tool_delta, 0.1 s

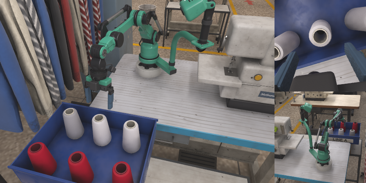R -135 455 519, -8 98 -19, -92 0 40, 76. Camera 610, -1 62 79, 100 1 0

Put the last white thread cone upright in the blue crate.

R501500474
